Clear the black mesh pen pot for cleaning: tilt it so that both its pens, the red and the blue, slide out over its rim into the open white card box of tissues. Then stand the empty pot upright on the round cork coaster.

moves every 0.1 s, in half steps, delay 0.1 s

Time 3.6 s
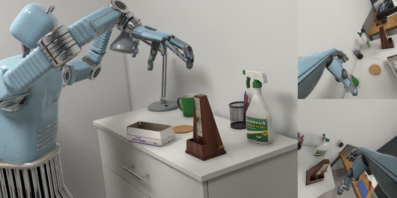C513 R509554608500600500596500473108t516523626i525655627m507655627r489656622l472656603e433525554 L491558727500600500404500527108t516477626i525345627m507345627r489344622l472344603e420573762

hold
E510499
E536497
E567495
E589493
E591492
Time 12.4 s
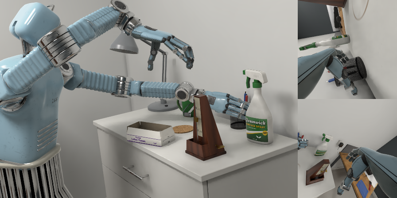C513 R509554607500600500596500473108t516523626i525655627m507655627r489656622l472656603e433525554 L578626687575550543451500587108t516475627i525348628m506350628r489348623l472344603e458593730

Lt500498500i500509502m500509501r500509502
Lt500498500i500508501m500509501r500509502
Li500506501m500509501r500507501
Lt500496501i500505500m500509500r500505500
Lt501495501i499504500m500508500r500504500
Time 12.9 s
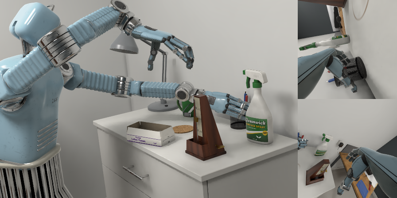C513 R509554607500600500596500473108t516523626i525655627m507655627r489656622l472656603e433525554 L578626687575550543451500587091t517470628i526362631m507364630r489362627l472344603e458593730

Lm500507500r500503499
Lt500498500i500503500m500505499r500503499
Lt500498499i500503499m500505499r500503499
Lr500503499
L498496499i500502499r500503499
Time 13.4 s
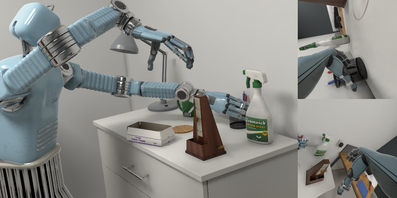C513 R509554607500600500596500473108t516523626i525655627m507655627r489656622l472656603e433525554 L578626687575550543451500587082t517468628i526367631m507371630r489368626l472344603e458593730

L497492498t500495500i500503499r500503499
L492486497t500496500r500503499
L490480496r500503499
L487474494497498501500
L482470491
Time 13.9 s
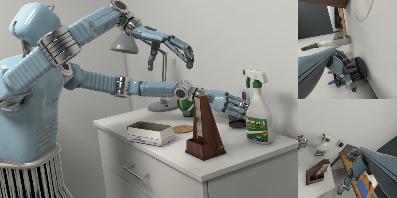C513 R509554607500600500596500473108t516523626i525655627m507655627r489656622l472656603e433525554 L577624687575550543451500587084t518470626i526368630m507370630r489371624l472344603e457593731

L474466489497496501500
L466464491494494501500
L461464490492492502500
L458466492491490504500
L453468492488488504500
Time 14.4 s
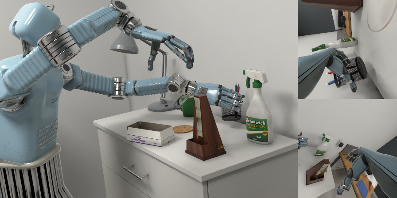C513 R509554607500600500596500473108t516523626i525655627m507655627r489656622l472656603e433525554 L569615684573553544447503585084t518470626i526368630m507370630r489371624l472344603e453596734

L450470493487488506500
L447470491485486505500
L443472490482482506500
L440476491481480507500
L437480491480480509500
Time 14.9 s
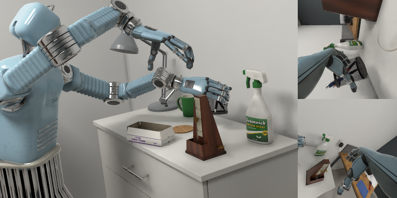C513 R510554607500600500596500473108t516523626i525655627m507655627r489656622l472656603e433525554 L554607682564563545436512576084t518470626i526368630m507370630r489371624l472344603e446602736

L433484491478478510500
L430486492478476510500
L436488493480478509500
L442490495481480507500
L451494495484484507500
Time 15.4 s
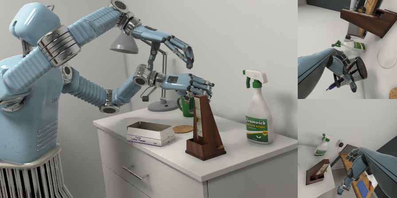C513 R509554607500600500596500473108t516523626i525655627m507655627r489656622l472656603e433525554 L536603680550576542421521557084t518470626i526368630m507370630r489371624l472344603e441610734

L463496496487488506500
L474498496492490505500
L483498497495494504500
hold
hold
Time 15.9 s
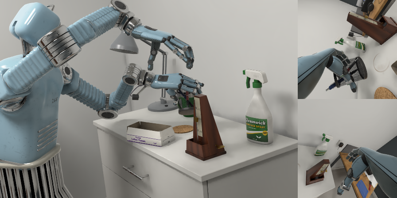C513 R509554607500600500596500473108t516523626i525655627m507655627r489656622l472656603e433525554 L526602679542582538414523545084t518470626i526368630m507370630r489371624l472344603e440614731

hold
R498498499 L500500500
R497494501
R497488501e499494502 L498500499e492500495
R497482501e499488502 L498500499e485496493
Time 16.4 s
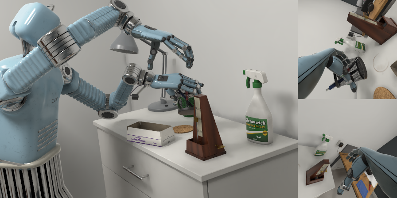C513 R509554607500600500596500473108t516523626i525655627m507655627r489656622l472656603e433524554 L526603679542583538414523545084t518470626i526368630m507370630r489371624l472344603e440614731

R497478501e496482502 Le483490497
R500478500e495478504 Le482486498
R500474500e493472503 Le481484500
R497468501e492468505 Le478480501
R497464501e492466505 L498502499e475478499
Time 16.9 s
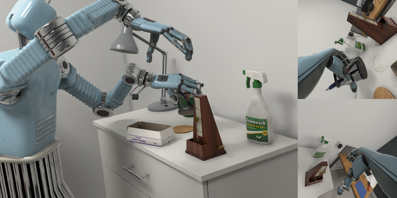C513 R509547608500600500596500473108t516523626i525655627m507655627r489656622l472656603e432519555 L526603679542583538414523545084t518470626i526368630m507370630r489371624l472344603e436612730

R498462499e491464504 Le473476498
R498462499e491462504 Le473476498
R500460500e492460505 Le474474496
R500458500e491458506 Le474472496
R500458500e492458505 Le476472497
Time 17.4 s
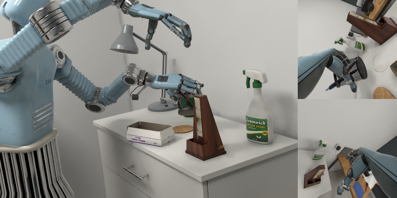C513 R509536608500600500596500473108t516523626i525655627m507655627r489656622l472656603e430508556 L526603679542583538414523545084t518470626i526368630m507370630r489371624l472344603e429605729

R498458499e492460505 Le477472495
R498456499e492460505 Le478472493
R500456500e492458505 L497498501e480472495
R500460500e492460505 Le480472495
R500462500e493462503 Le481470493
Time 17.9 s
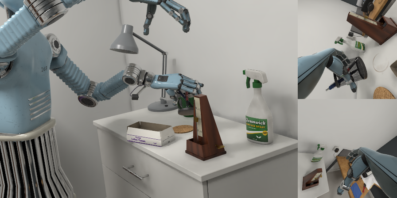C513 R509524608500600500596500473108t516523626i525655627m507655627r489656622l472656603e427497558 L526603679542583538414523545084t518470626i526368630m507370630r489371624l472344603e422597728

R498466499e494462501 L500498500e483468494
R498468499e494464501 Le484470492
R500470500e496470502 Le485476493
R500476500e496474502 L498498499e489480495
R500480500e496480502 Le493484496
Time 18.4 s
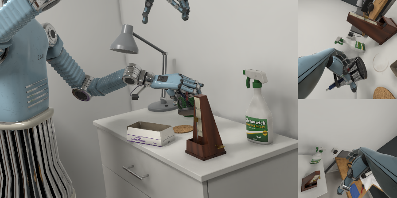C513 R509515608500600500596500473108t516523626i525655627m507655627r489656622l472656603e426487559 L526603679542583538414523545084t518470626i526368630m507370630r489371624l472344603e417589726

R500482500e497484501 Le495488497
R498486499e499488502
R498492499e498494499 L499496502
hold
hold
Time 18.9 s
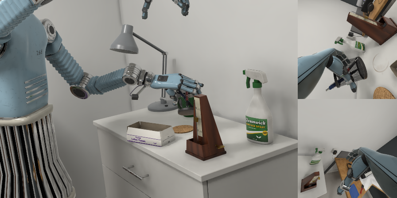C513 R509512607500600500596500473108t516523626i525655627m507655627r489656622l472656603e426483559 L526603679542583538414523545084t518470626i526368630m507370630r489371624l472344603e416586725

hold
L499498497
L499500494498496503500e509498496
L496502488495490508500e520494491
L494502480490484515500e532490487
L491504473487476520500e544486483
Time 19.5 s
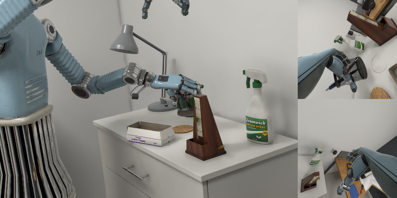C513 R509512608500600500596500473108t516523626i525655627m507655627r489656622l472656603e426483559 L525604677536586538410520540084t518470626i526368630m507370630r489371624l472344603e418585724

L486506470482468524500e554482477
L481504467476460527500e562476472
L474502465468452532500e567470468
L471500468463444533500e563466466
L466496472460440527500e553470472
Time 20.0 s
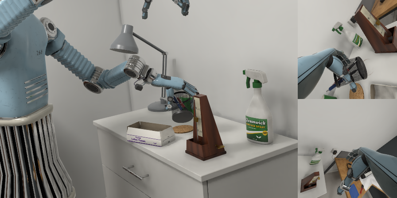C513 R509512607500600500596500473108t516523626i525655627m507655627r489656622l472656603e426483559 L519606668500598522400500501084t518470626i526368630m507370630r489371624l472344603e433580718

L464492478459442521500e537476483
L466490486462448516500e524482491
L469488493468454510500e513486498
L473488498472460506500e507492504
L479490499479470503500e504494505
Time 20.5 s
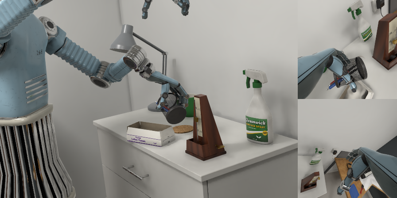C513 R509512607500600500596500473108t516523626i525655627m507655627r489656622l472656603e426483559 L509604662484597481413477456084t518470626i526368630m507370630r489371624l472344603e441574714

L486494500486480503500e501496506
L491496499492490502500e501498503
hold
L500498500
hold
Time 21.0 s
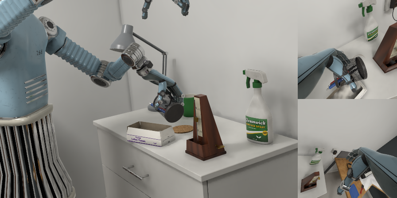C513 R509512607500600500596500473108t516523626i525655627m507655627r489656622l472656603e426483559 L506603661486594470420472448084t518470626i526368630m507370630r489371624l472344603e442574715

hold
L497500501498496499500
L494502501496492500500
L492504502491488499500
L489506503488482500500
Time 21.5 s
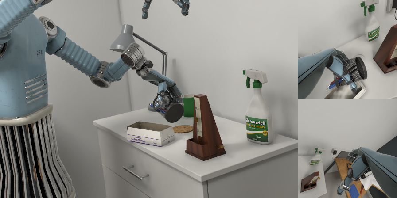C513 R509512607500600500596500473108t516523626i525655627m507655627r489656622l472656603e426483559 L506603661488594467422470445084t518470626i526368630m507370630r489371624l472344603e441574714

L485508502487478499500
L483512504484476499500
L483514504482476498500
L483512501482476498500
L486510500485478498500
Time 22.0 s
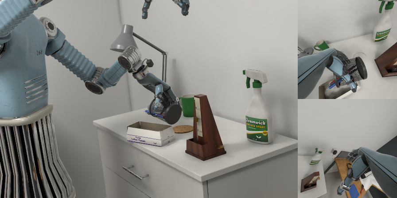C513 R509512607500600500596500473108t516523626i525655627m507655627r489656622l472656603e426483559 L502606662498587451435462435084t518470626i526368630m507370630r489371624l472344603e435580713

L488510500488480500500
L490506501491486499500
R500500500 L493502500494492499500
L497500501497496501500
hold
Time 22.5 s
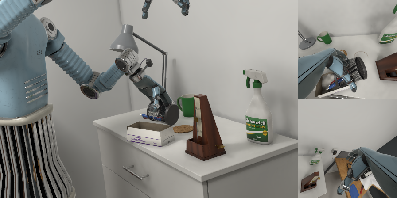C513 R509512608500600500596500473108t516523626i525655627m507655627r489656622l472656603e426483559 L500608661506582444444456430084t518470626i526368630m507370630r489371624l472344603e430584712

hold
hold
L498500499499500497500
L497500501500502496500
L494498501503504492500
L494498501503504488500
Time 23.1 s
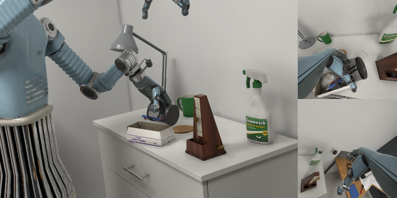C513 R510512607500600500596500473108t516523626i525655627m507655627r489656622l472656603e426483559 L500608661507582444443457430084t518470626i526368630m507370630r489371624l472344603e429585712

L492498502502506485500e482500524
L489498503502508482500
L492496502500508481500
L492498502502508482500
L491500504503508480500
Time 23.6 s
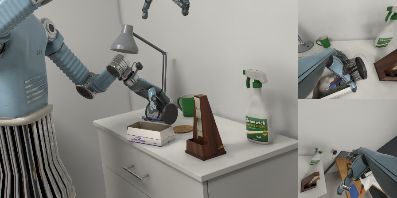C513 R509512608500600500596500473108t516523626i525655627m507655627r489656622l472656603e426483559 L499608662516582445433468433084t518470626i526368630m507370630r489371624l472344603e424585718

L491498504501506479500
L489498503500506481500
L490498505500506481500
L491500506499504483500
L492500505497502486500
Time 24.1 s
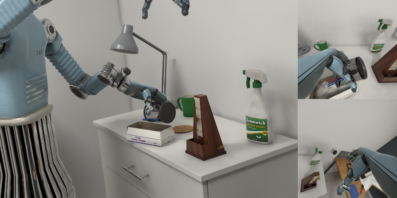C513 R510512607500600500596500473108t516523626i525655627m507655627r489656622l472656603e426483559 L497608663527579445424483437084t518470626i526368630m507370630r489371624l472344603e415586725

L494500506494502491500
L494500506494500494500
L495500504495500497500e493498512
L497500501497500498500e499496509
L500498500e499498502
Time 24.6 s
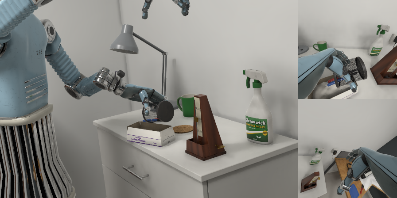C513 R509512607500600500596500473108t516523626i525655627m507655627r489656622l472656603e426483559 L495608664533574442422486439084t518470626i526368630m507370630r489371624l472344603e410586729

hold
hold
hold
L499500502498500499500
L498498503498498496500
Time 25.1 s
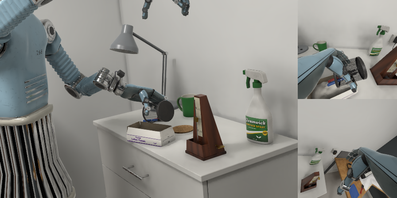C513 R510512607500600500596500473108t516523626i525655627m507655627r489656622l472656603e426483559 L495608664533574441422486439084t518470626i526368630m507370630r489371624l472344603e410586729

L494498506496496495500
L491500506493496496500
L493500507493496493500
L492500509491496492500
L490498508491496492500
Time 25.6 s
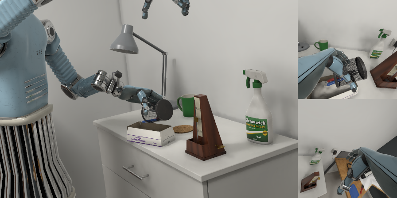C513 R510512607500600500596500473108t516523626i525655627m507655627r489656622l472656603e426483559 L494607666539569438423487437084t518470626i526368630m507370630r489371624l472344603e405587730

L490498508493496493500
L492498509493494493500
L492500509491494492500
L490500508491496492500
L490500508493498493500
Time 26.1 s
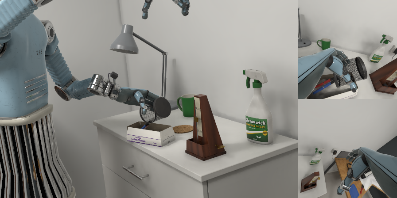C513 R510512607500600500596500473108t516523626i525655627m507655627r489656622l472656603e426483559 L492607668546560435425487435084t518470626i526368630m507370630r489371624l472344603e398588731

L490500508494498491500
L490500508494500491500e478496512
L489500507493500493500e479494515
L490498508491500492500
L490498508491500492500
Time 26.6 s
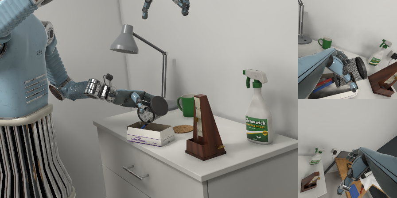C513 R510512608500600500596500473108t516523626i525655627m507655627r489656622l472656603e426483559 L490607670551552432425488435084t518470626i526368630m507370630r489371624l472344603e391587733

L490500508493500493500
L489500507493500493500
L490500508493500493500
L494500506494500494500
L496500502
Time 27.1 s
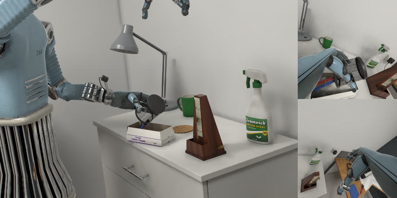C513 R509512607500600500596500473108t516523626i525655627m507655627r489656622l472656603e426483559 L488606672554543428424489436084t518470626i526368630m507370630r489371624l472344603e384586735

hold
hold
L501498498
L505498496498498499500
L510496492
L514494490
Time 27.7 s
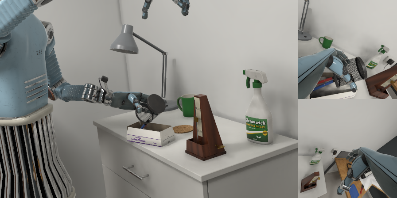C513 R509512608500600500596500473108t516523626i525655627m507655627r489656622l472656603e426483559 L488606671555542428424489435084t518470626i526368630m507370630r489371624l472344603e383587734

L516496486
L517496484499502497500e524506491
L517494484e524504491
L518496486e522506488
L518496483e519508484
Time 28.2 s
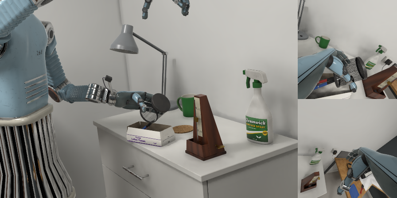C513 R510512607500600500596500473108t516523626i525655627m507655627r489656622l472656603e426483559 L493605667555541427424490436084t518470626i526368630m507370630r489371624l472344603e388589732

L518496483498500499500e519508484
L518500483e519506484
L517502484
L517502484
L515502483498500499500
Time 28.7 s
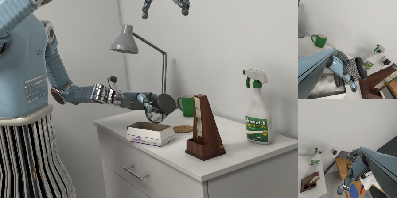C513 R509512607500600500596500473108t516523626i525655627m507655627r489656622l472656603e426483559 L498605663556540427424490436084t518470626i526368630m507370630r489371624l472344603e394590727

L515502483
L515502488
L510500492
L505500496
hold
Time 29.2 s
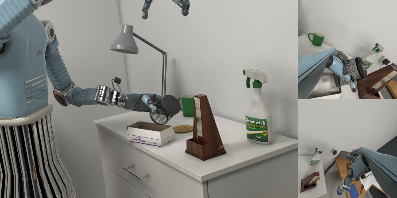C513 R510512607500600500596500473108t516523626i525655627m507655627r489656622l472656603e426483559 L502606659556539427424490436084t518470626i526368630m507370630r489371624l472344603e397592723

hold
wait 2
L502498501503502499500
L503496502510506499500e501500503
L505494503519512500500e496500502
L507490504527516498500e495498504
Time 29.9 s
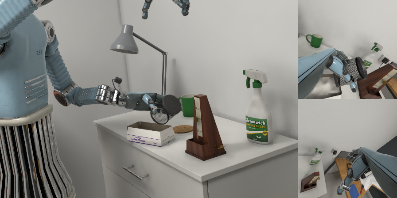C513 R510512607500600500596500473108t516523626i525655627m507655627r489656622l472656603e426483559 L503606660553543427422493438084t518470626i526368630m507370630r489371624l472344603e398592723

L509486508535518496500e495498504
L508486510541522495500e494498506
L509482512546524494500e494498506
L509478515551524489500e494498506
L508474517552524485500e491498506
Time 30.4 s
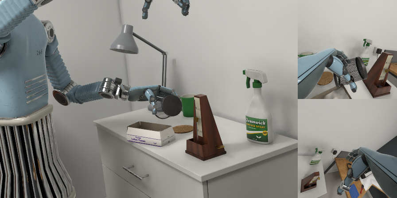C513 R510512607500600500596500473108t516523626i525655627m507655627r489656622l472656603e426483559 L505603663542568439411517458084t518470626i526368630m507370630r489371624l472344603e397591725

L509472520551524482500e490500505
L508470521548522483500e490500505
L507470523544518483500e489500503
L505472522537516483500e489500503
L506474518528512485500e490500501
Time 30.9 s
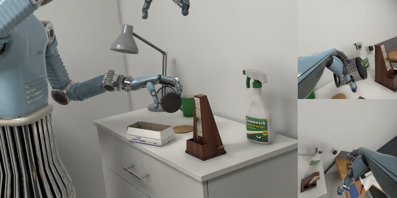C513 R510512607500600500596500473108t516523626i525655627m507655627r489656622l472656603e426483559 L507596670544583466410543491084t518470626i526368630m507370630r489371624l472344603e394591727

L505478515521508489500e493500500
L501486510514506492500e494500501
L500494504e496500500
hold
hold
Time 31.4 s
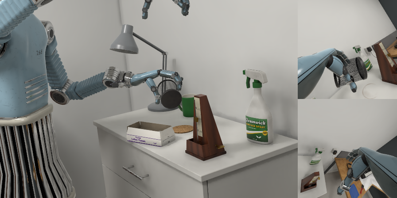C513 R509512608500600500596500473108t516523626i525655627m507655627r489656622l472656603e426483559 L509592673548584475414550504084t518470626i526368630m507370630r489371624l472344603e393591727

hold
L501498503503500499500
L502500508506502499500
L506502513511506497500
L508504517518508494500
L511506521525510494500
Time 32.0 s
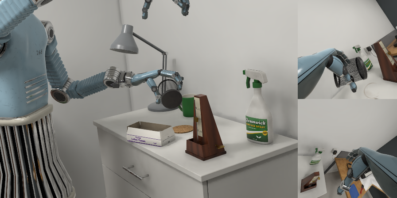C513 R509512607500600500596500473108t516523626i525655627m507655627r489656622l472656603e426483559 L509592675548585479414551508084t518470626i526368630m507370630r489371624l472344603e394589730

L512510526529512495500
L514510527530514493500
L514512530531514491500
L511514528533514492500
L509516527533514492500
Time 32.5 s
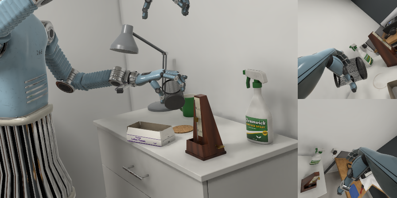C513 R510512608500600500596500473108t516523626i525655627m507655627r489656622l472656603e426483559 L513595683553585496420551532084t518470626i526368630m507370630r489371624l472344603e398580742

L509516524531514491500
L507520519531512491500
L507520516533512492500
L507522516532514494500
L505524515532514494500
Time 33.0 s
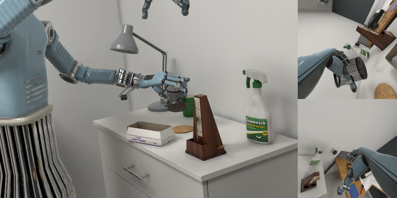C513 R509512607500600500596500473108t516523626i525655627m507655627r489656622l472656603e426483559 L516600690560579516430542557084t518470626i526368630m507370630r489371624l472344603e402572749

L504524512532514494500
L503524511531514491500
L502526508531514491500
L500528507532514494500
L502528508532512494500
